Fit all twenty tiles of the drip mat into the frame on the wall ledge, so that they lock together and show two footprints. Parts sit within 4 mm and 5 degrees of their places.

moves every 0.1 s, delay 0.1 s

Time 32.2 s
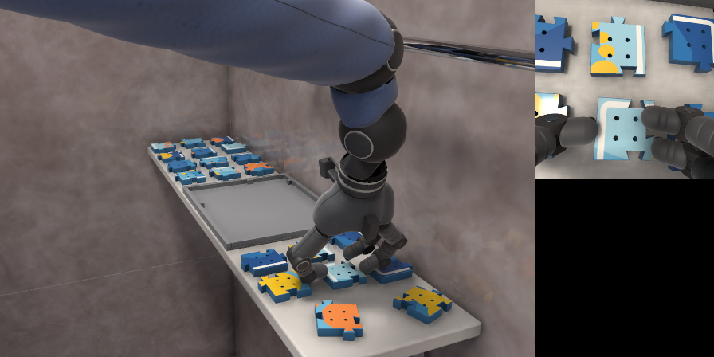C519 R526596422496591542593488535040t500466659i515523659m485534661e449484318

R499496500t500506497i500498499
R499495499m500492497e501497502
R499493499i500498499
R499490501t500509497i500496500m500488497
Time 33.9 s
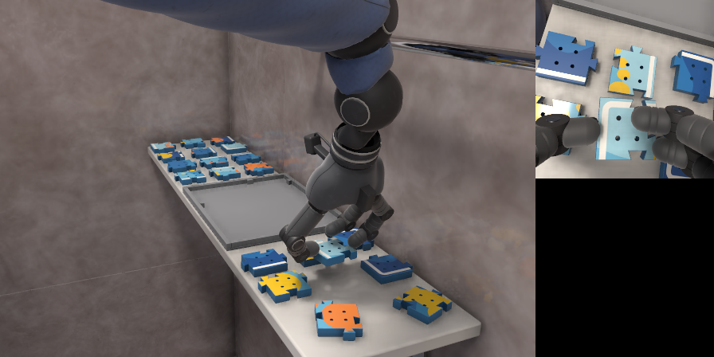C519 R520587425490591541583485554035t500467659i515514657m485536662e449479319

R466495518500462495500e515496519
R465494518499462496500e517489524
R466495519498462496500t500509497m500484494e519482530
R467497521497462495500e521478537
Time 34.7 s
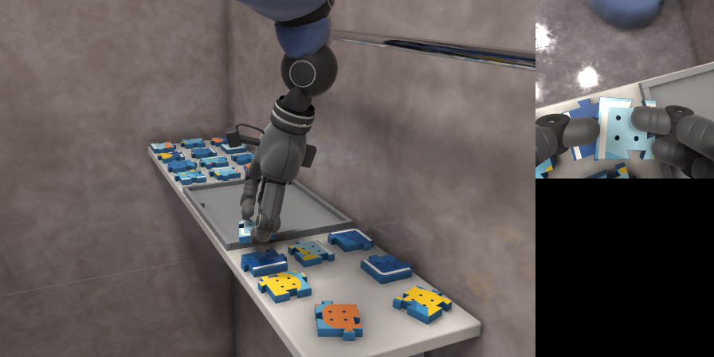C519 R493586440471595513487483598035t500467660i515514657m485535661e462466342

R484495528494461496500e519471563
R487497531494460496500e518475570
R492499533493460496500e515477575
R496499534493461496500e511479576
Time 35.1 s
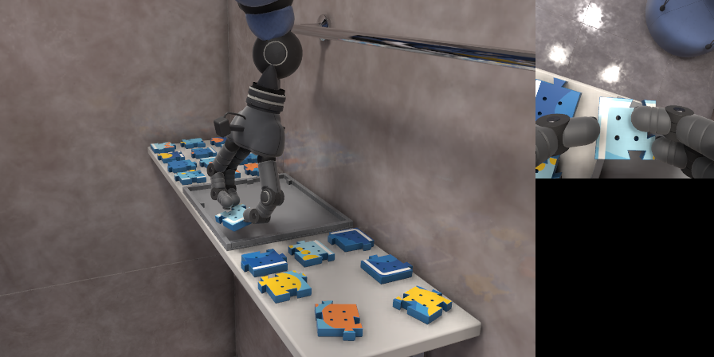C519 R486585452476597490434492575035t500467660i515514657m485535661e470453369

R500499536493461496500e507482576
R503499536493462497500e503484574
R505499536493462497500e499486572
R507498536493462498500e495488567
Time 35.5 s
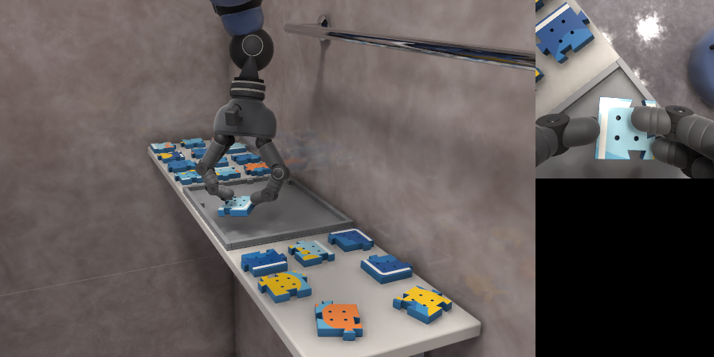C519 R487586466493595470404501527035t500467660i515514657m485535661e473444402

R507499537493461498500e492490563
R508500535493462498500e491492556
R508500535493463499500e490493549
R507500535494463499500e491497541
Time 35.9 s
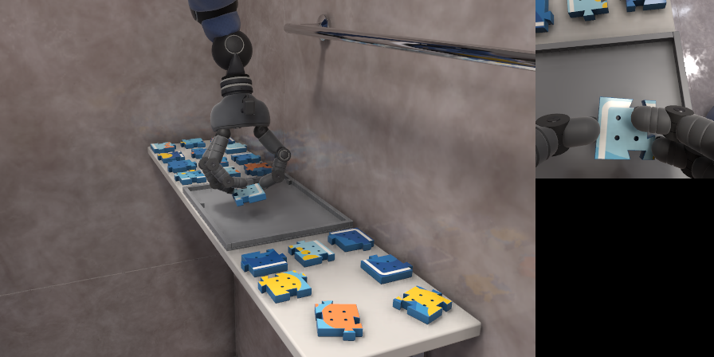C519 R491586481515592463405503470035t500467660i515514657m485535661e470438429

R508500536494463500500e495503530
R510500537495463500500e495502524
R510500536495464501500
R509499535495463501500e499503509
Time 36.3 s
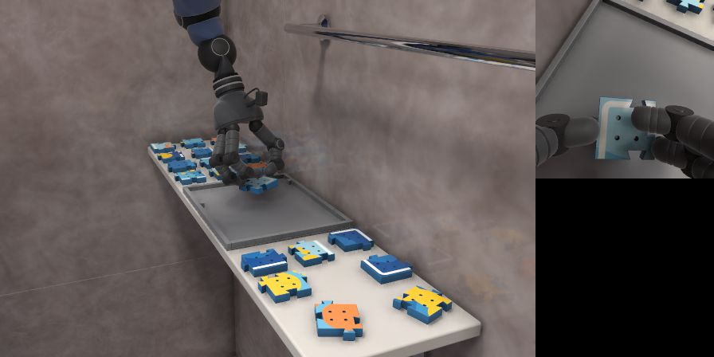C519 R496586496533588467434497425035t500467660i515514657m485535661e467437444

R508499534496463502500e508512493
R509500533497462502500e517523479
R509500532498463502500e520527471
R508501531498464503500e519527470
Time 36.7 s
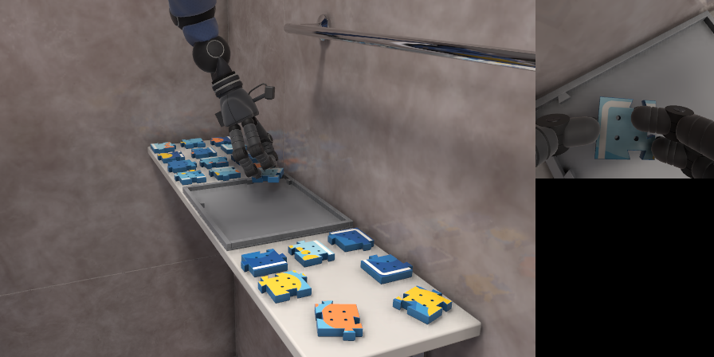C519 R501586512545588482484489402035t500467660i515514657m485535661e468441444

R507502528499468503500e515523473
R506504522499475502500e515526474
R504506514500484501500e513526479
R502509505501492501500
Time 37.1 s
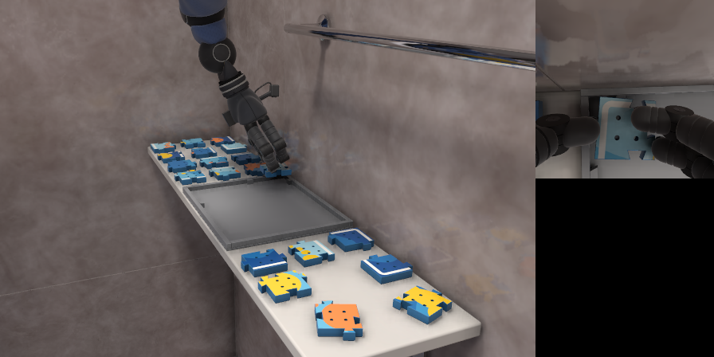C519 R504588524545589500529485406035t500467660i515514657m485535661e474450435

R500506501m500484493
hold
hold
hold
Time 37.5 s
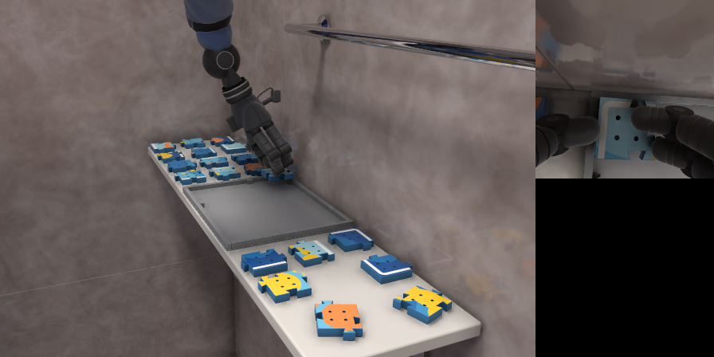C519 R505591525544590504536486408035t500467660i515514657m485535661e476455432

hold
hold
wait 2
R498499500502499497500
R498499501503498495500
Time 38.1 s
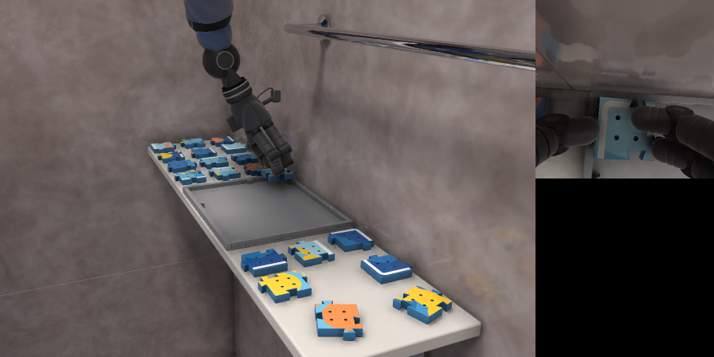C519 R505591525544590504536486408035t500467660i515514657m485535661e476455431

hold
R499499501
R499501501
R499503501
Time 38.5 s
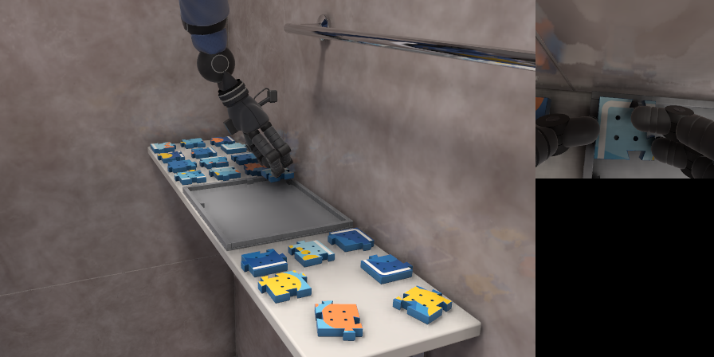C519 R505591525547588507537487408035t500467660i515514657m485535661e477455430

R499504501
R499504501
R499502501
hold
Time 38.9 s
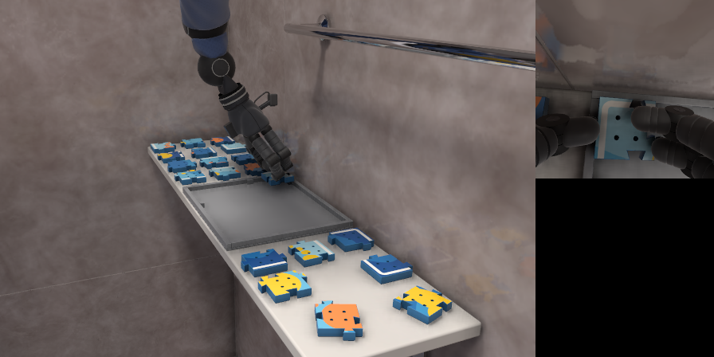C519 R505593526547588507537487408035t500467660i515514657m485535661e477457431

hold
R499498500t500505498m500492497
Rt500500499m500499500
R499496500t500499502i500502500m500502503
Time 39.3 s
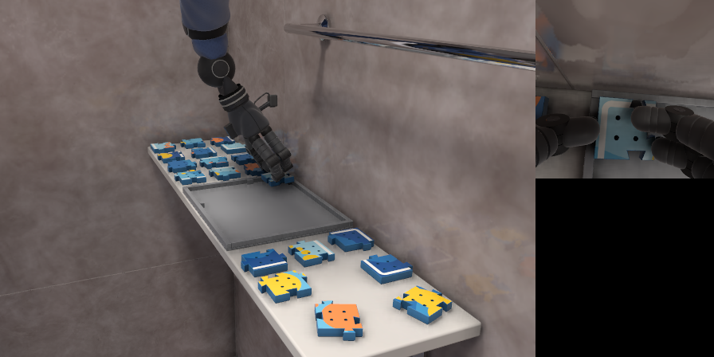C519 R505593525547588507537487408035t500467660i515514657m485535661e477457431

R499495500t500497505i500503500m500503505
R499493500t500496507i500507500m500505507
R499491500t500497502i500516502m500502502
R499488501t500499498i500518507m500499498
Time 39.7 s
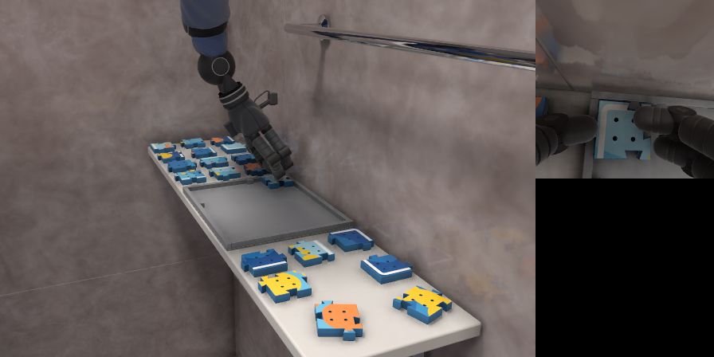C519 R505592525547588507537487408041t500464664i515517657m485538666e477456430

R496487502500500501500t500499496i500515506
R482489504498500506500t500499498
R467493506496500511500
R454497508495501515500e498499512
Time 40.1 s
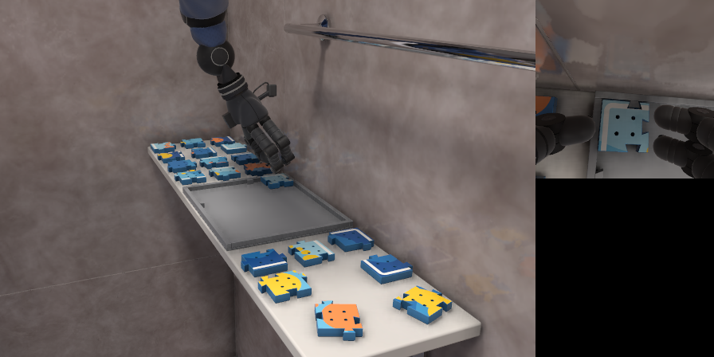C519 R502588526544589506538488408051t500463662i515535663m485537664e476453430

R447502509494501518500i500501501e499503515
R444503509494501520500e500508516
R446504509494501520500
R447504509494501520500
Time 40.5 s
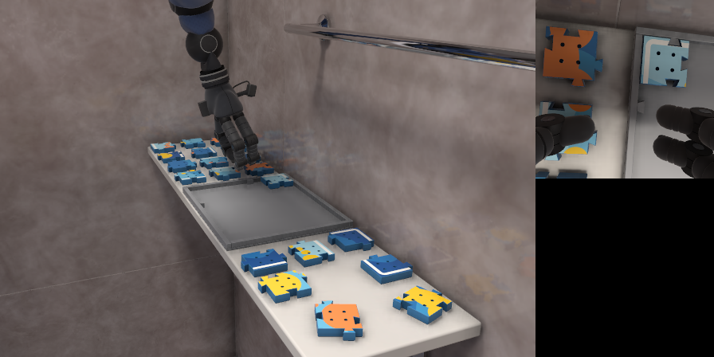C519 R481588529522597499539490409052t500462662i515537664m485537664e475453435

R450503508494500519500
R456502507495500516500
R464502506496501513500
R478505503497501509500
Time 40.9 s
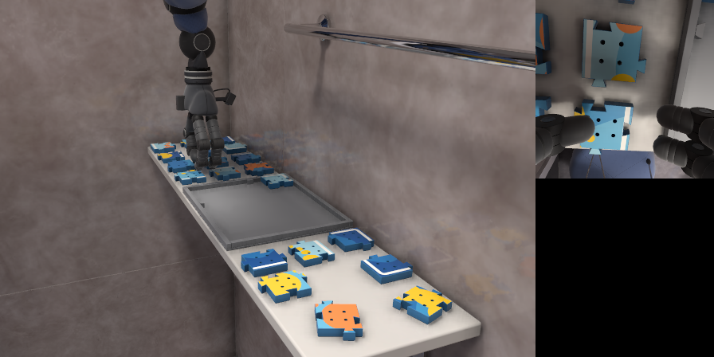C519 R460590532497600492541494409052t500462662i515537664m485537664e476458441

R489506502
R496504502
R498501501500500501500
hold
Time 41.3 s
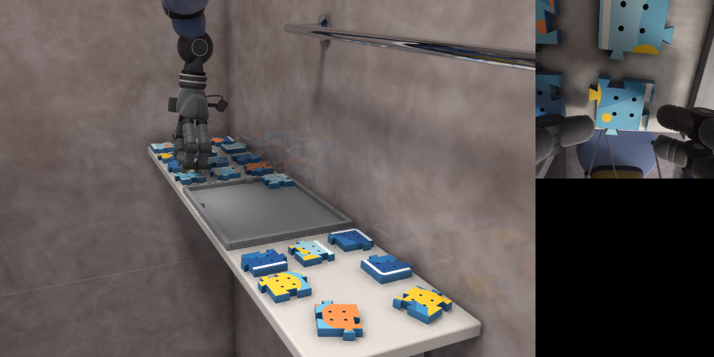C519 R454592533489599489541494409052t500462662i515537664m485537664e476462444

hold
R500502501
R500506501
R500508501
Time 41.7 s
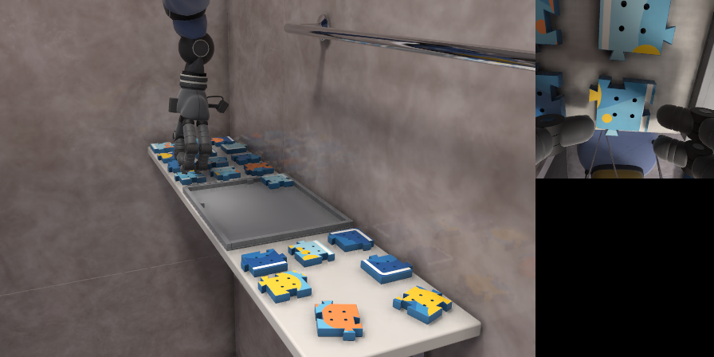C519 R454593533489599489541495409052t500462662i515537664m485537664e476463444

R499508500
R499506500
R498504501
R499502501
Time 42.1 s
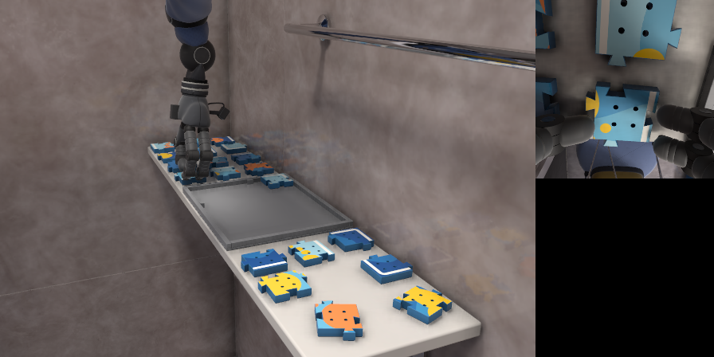C519 R455596533488599489541495409052t500462662i515537664m485537664e477465444

hold
hold
hold
Rt500508496i500492496m500492496
Rt500512496i500488496m500488496
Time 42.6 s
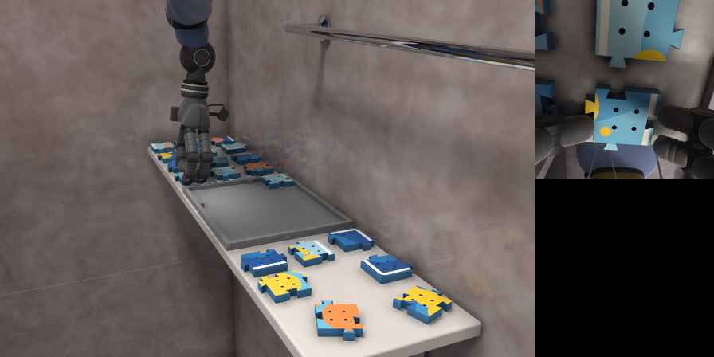C519 R455597533489599489541495409052t500462662i515537664m485537664e477466444

Rt500499500i500499500
Rt500497501i500502500m500502500
Rt500499501i500499500m500505501
Rt500501500
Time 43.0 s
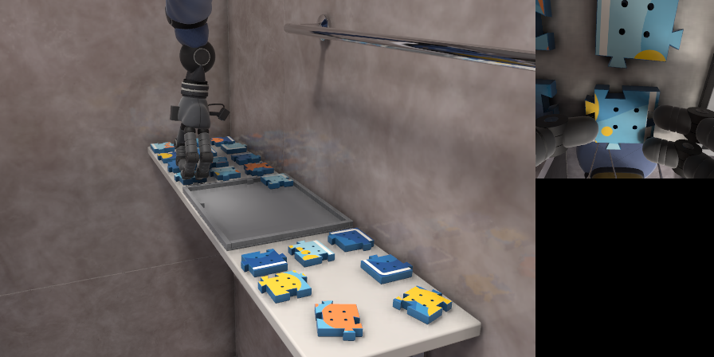C519 R455597533489599489541495409043t500464661i515534662m485527661e477465444

Rt500504497i500496498m500499498
R498499501
R498498501e499498502
R499498501i500497498
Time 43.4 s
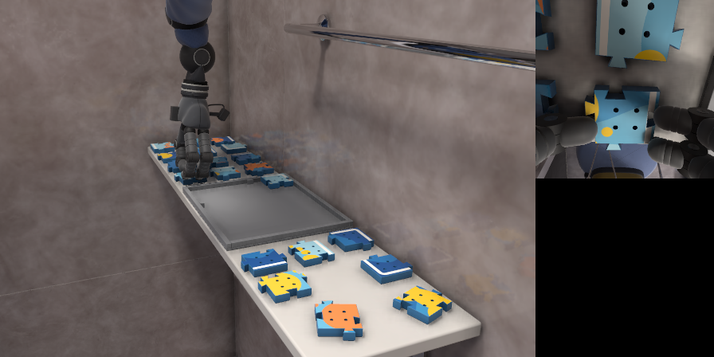C519 R454597533489599489541495409044t500465660i515534661m485531660e477465444

Rt500503498i500496498
R499497500
R499496500t500504498i500495498m500499499
R499495500
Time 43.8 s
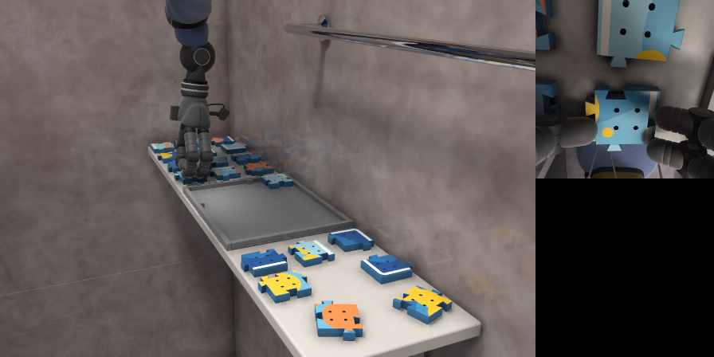C519 R455596533489599489541495409044t500465659i515534661m485530659e477464445

R498494500t500505499i500494498m500498500
R499491500m500498500
R499490500t500507498i500491497m500497499
R500489501t500508497i500490497m500497499
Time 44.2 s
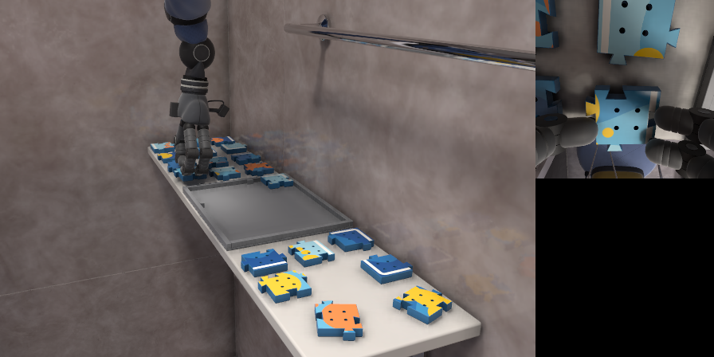C519 R455594533489599489541495409043t500466659i515534661m485529659e476463444

R500491501m500497499
Rt500509497i500489496m500497500
hold
Rt500510497i500487496m500498500
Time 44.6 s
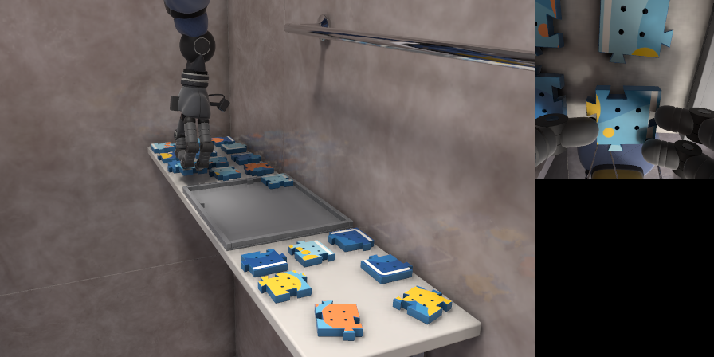C519 R455591533489599489541495409041t500466659i515535661m485525658e476461443

hold
R499496500499501500500t500510496i500486495m500498499
R499491500499503500500
R503489499500511500500
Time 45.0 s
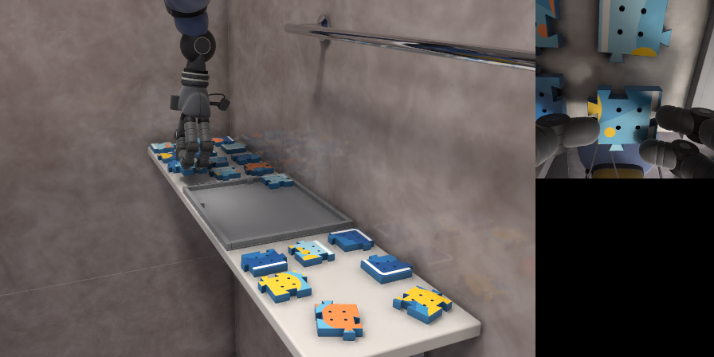C519 R455590533488599489540494408039t500467659i515535662m485523658e476461444

R508492496500522500500
R513497494499532500500
R515499494499537499500
R516499494499539499500e509516472
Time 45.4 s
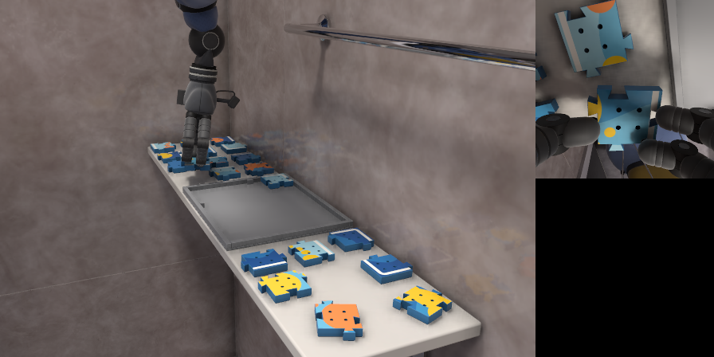C519 R459588531485599493505494400039t500467659i515535662m485523657e478463437

R517498493499541499500t500510496i500484494e508516471
R516498493500541500500e507516471
R515500493500540500500
R516499493499540500500
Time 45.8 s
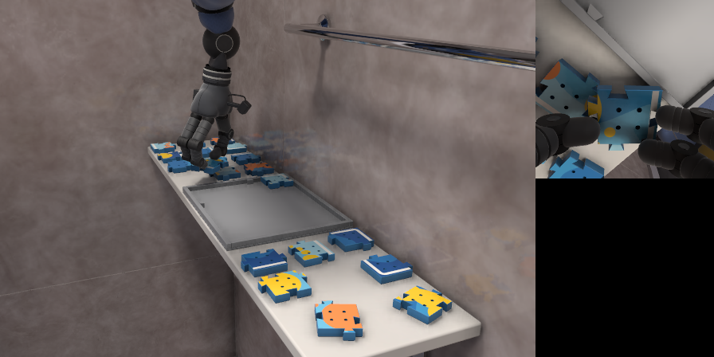C519 R466588529484599501447493415039t500467660i515535662m485523657e481470425

R516499494499540500500
R516499495499540499500
R516499494499540499500
R515498495500540500500e502512479
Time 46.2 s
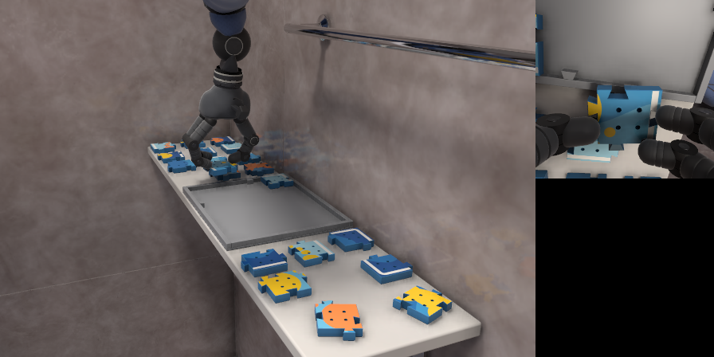C519 R474588526488599509409492460039t500467660i515535662m485523657e483476414

R515499495500540500500e501508482
R516499495500540500500e499495487
R515499495500541500500e499495488
R515497494500541500500e500502488
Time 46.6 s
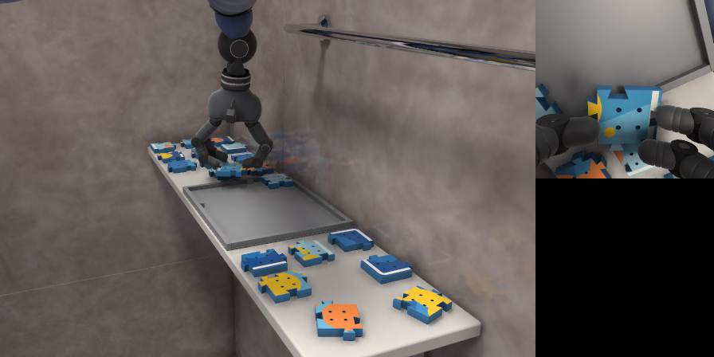C519 R481588524494599514402492518039t500467660i515535662m485523657e483478407

R515499493500541500500e501510489
R516499493500540500500e501509491
R516499496500540500500e501506497
R514500498500537500500e499492503
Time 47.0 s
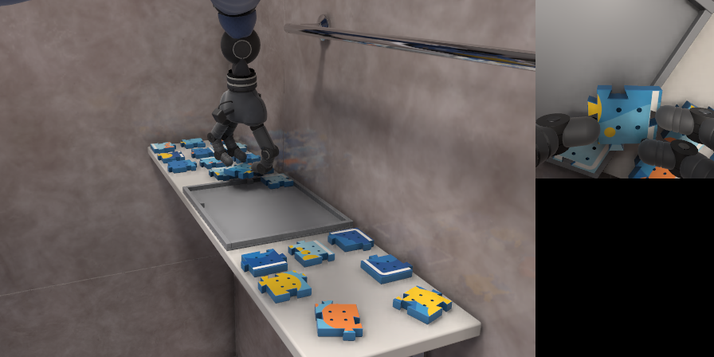C519 R489588521503599515429491570039t500467660i515535662m485523657e483480403

R511503497500530500500e499491503
R508504497500521500500e500499501
R504507498500511500500e501506500
R500507499500504499500e501507500
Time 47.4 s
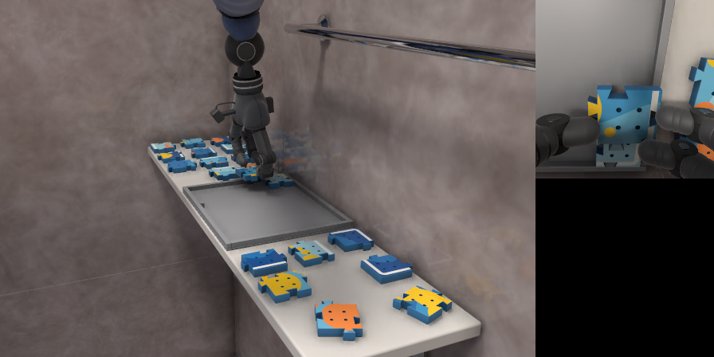C519 R494590520508599513462490592039t500467660i515535662m485523657e483477404

R499503500e500503501
Re500501500
hold
hold
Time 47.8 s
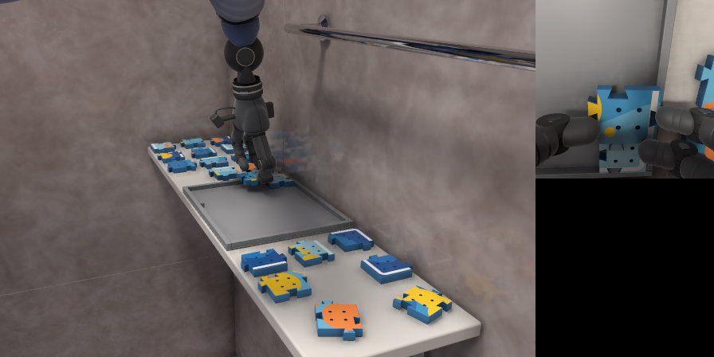C519 R494592520509599513463491593039t500467660i515535662m485523657e483478404

R500499501499501502500
R501499501497501503500
hold
R500499501
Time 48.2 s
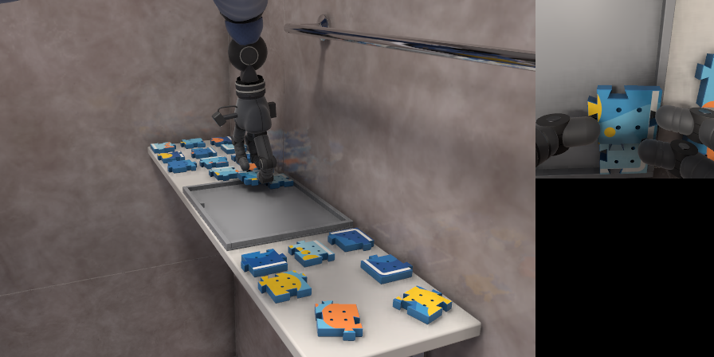C519 R494592520506599511464492593039t500467660i515535662m485523657e483478406

R499501500
R499504500t500509497i500484493
R499505500
R499504500
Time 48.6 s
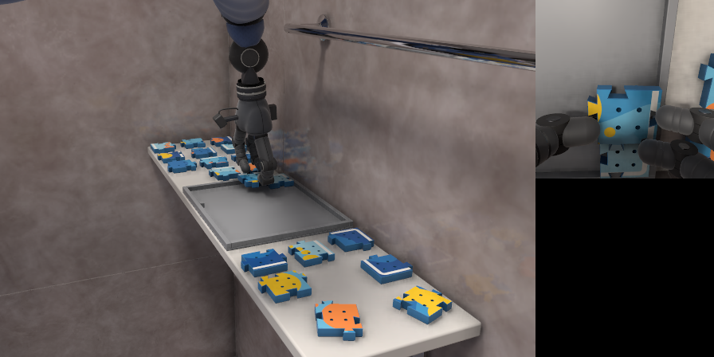C519 R495593520506599511464492593039t500467660i515535661m485523657e484479407

R499502500
hold
hold
R499498500t500508497i500488495
R499497500t500503499i500496499
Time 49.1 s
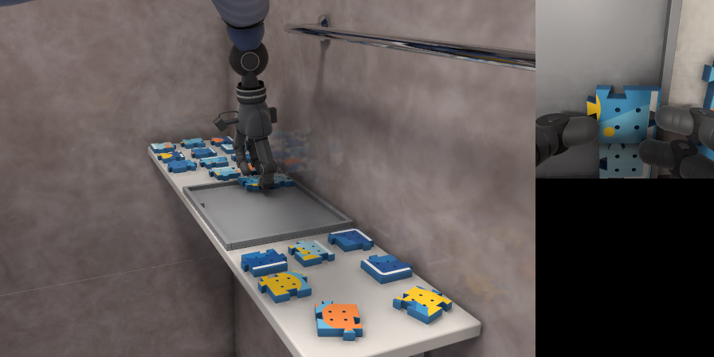C519 R495595519506599511464492593039t500467660i515535661m485523657e484480407

R499495500t500499500i500501501m500501500
R499493500t500497500i500502504m500502500
R499492501t500496500i500502505m500504500
R498492501t500493503i500504507m500511505
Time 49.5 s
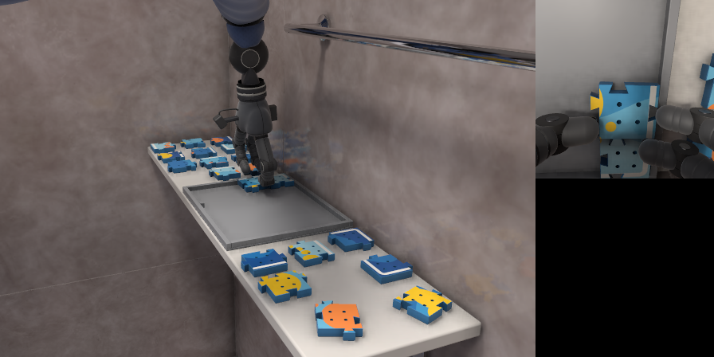C519 R495593519506599511464492593042t500466660i515536663m485524657e484479406

R498489501t500496502i500502503m500511505
R497486503i500499498m500509505e499492501
R496485516m500505502e497479517
R495487532500499499500t500501500i500498496e496477534
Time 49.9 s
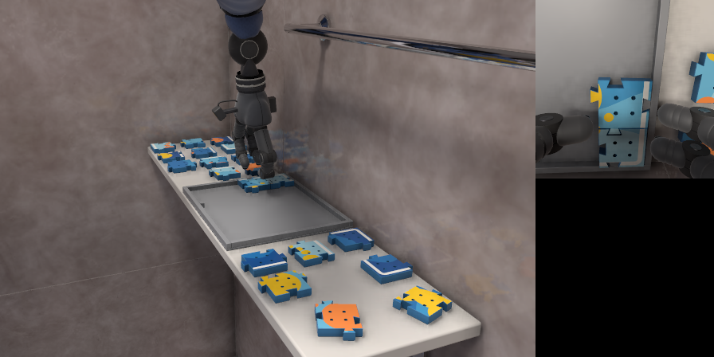C519 R494589520506599511465492593052t500461662i515538666m485535662e483477406

R494491548500498498500m500502501e496486548
R493498554500497498500i500500499e496499554
R491503556500497498500e495505554
R491505555500498498500e494509553
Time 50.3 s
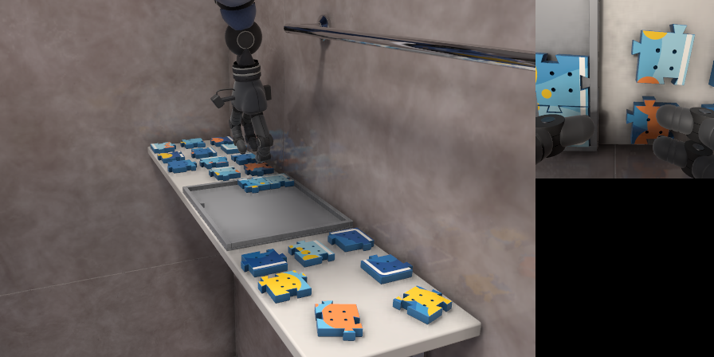C519 R492587540508599511461493592052t500462662i515536663m485537664e481470425

R492505554501498498500e492509552
R493505551501497497500
R493504545
R494502536501498498500
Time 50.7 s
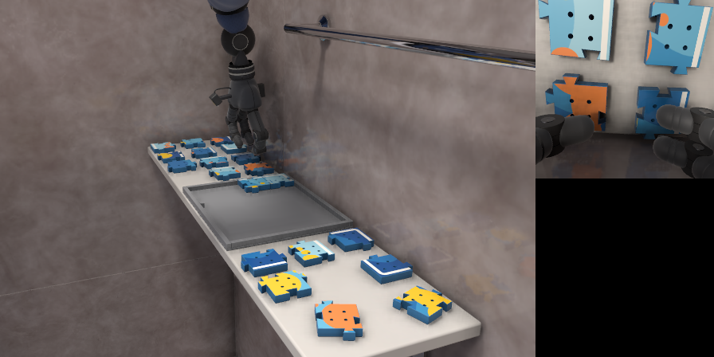C519 R489589563510599511458494591052t500462662i515536663m485537664e478472447

R496503523
R498505511
R500504504
hold
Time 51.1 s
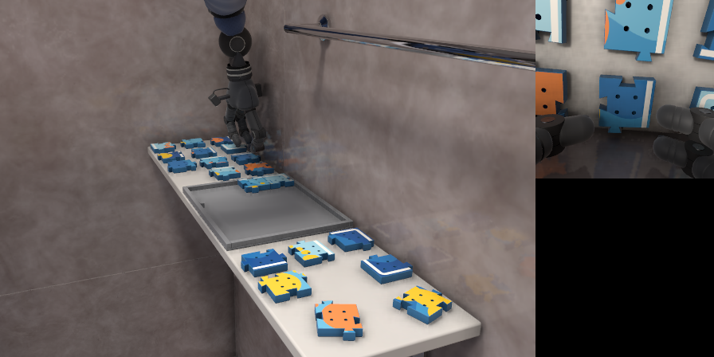C519 R488591571510599512457494590052t500462662i515536663m485537664e475475457

hold
R498499500
hold
hold
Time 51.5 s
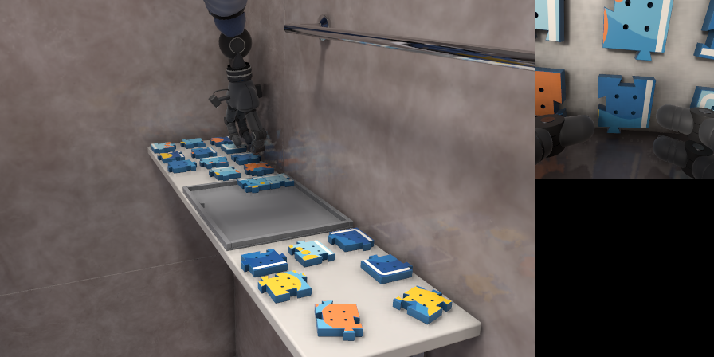C519 R488592571511599512457494590052t500462662i515536663m485537664e475475457

R499503500
R498506500
R498508500
R498508501
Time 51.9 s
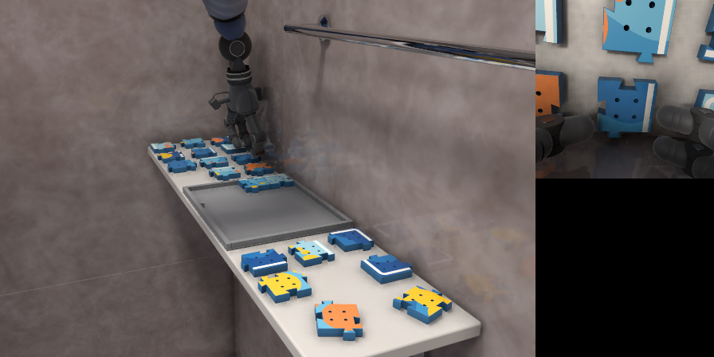C519 R488594571511599512457494590052t500462662i515536663m485537664e475476457

R499507500499500499500e499504504
R499505500e499503503
R499502500e499502503
hold
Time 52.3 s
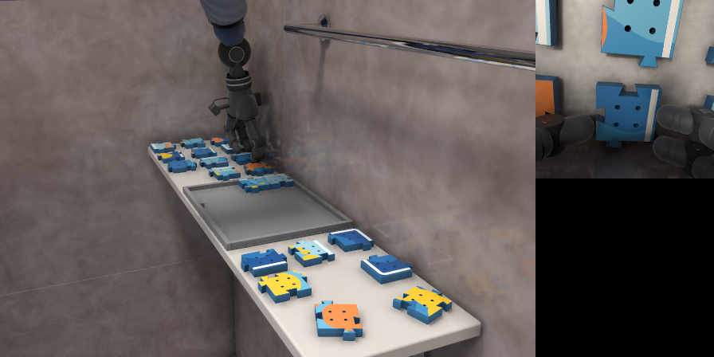C519 R488597571511599511457495590052t500462662i515537663m485537664e475478458

hold
hold
Rt500508497i500492497m500492497
Rt500512497i500488497m500488497
Ri500489497m500489497
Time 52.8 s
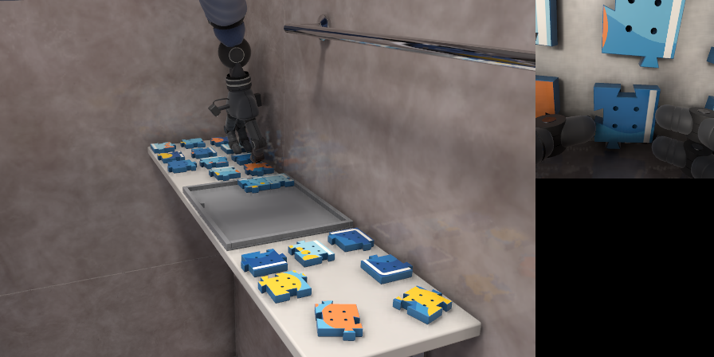C519 R488597571511599511457495590046t500465661i515534662m485534662e475478459

Rt500498501i500502500m500502500
Rt500499500i500499499m500505501
Rm500505501
Rt500503496i500497497m500499497
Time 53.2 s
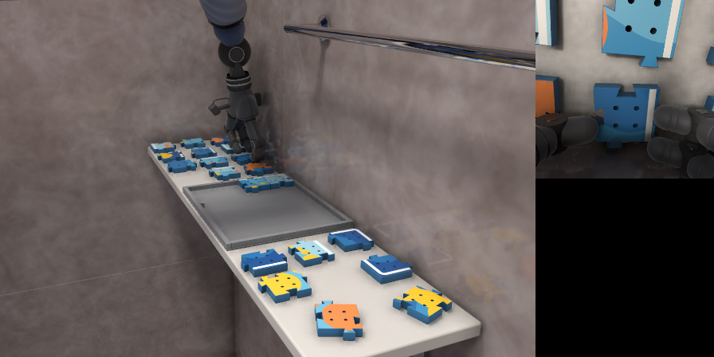C519 R488597571511599511457495590045t500465661i515533662m485532662e475478459

Ri500497498
Rm500499498
hold
Rt500503499i500495498m500499500
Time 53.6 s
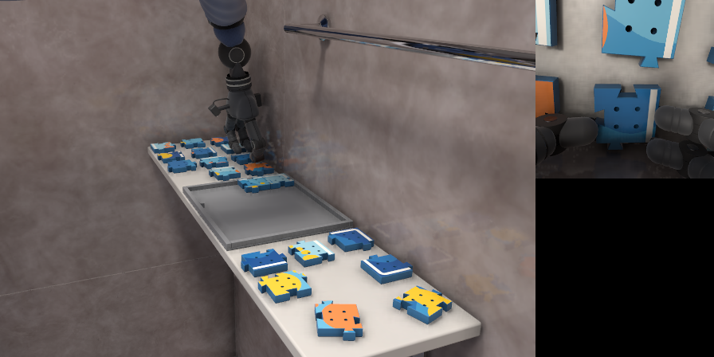C519 R488597571511599511457495590044t500466658i515534661m485530659e475478459

R500498501t500505499i500493498m500498500
hold
R499498501t500506498i500492498m500497499
R498497501
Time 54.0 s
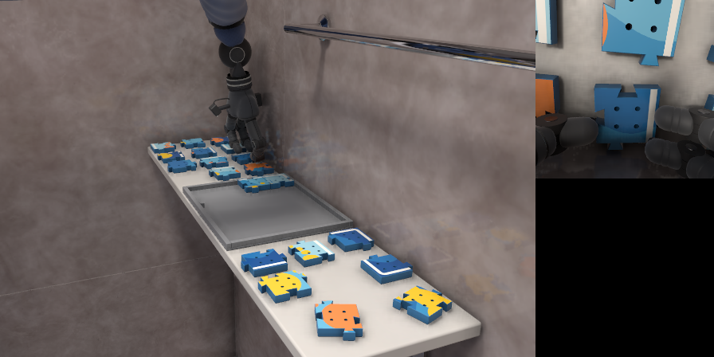C519 R489597571511599511457495590043t500466659i515534661m485529659e475478459

Rt500507497i500491497m500497499
R498496500
R498496500t500508498i500489497m500498500
R499493501
